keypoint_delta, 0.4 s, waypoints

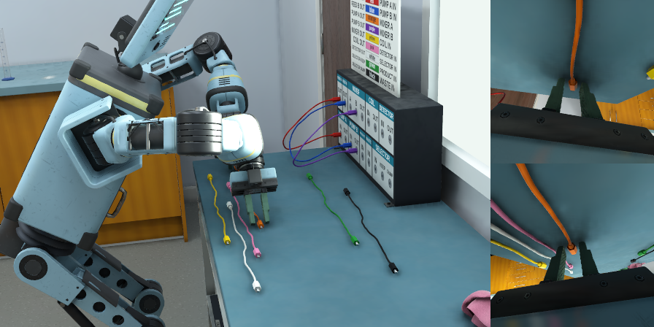R -7 664 1563, 10 76 -64, 99 0 15, 24. L -68 663 1987, 3 77 64, -100 -1 6, 27. Base. Camera 1540, -2 32 95, 100 6 0

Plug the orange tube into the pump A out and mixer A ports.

R501500500520500503477500496 L500500500524500499476499501 B500500500
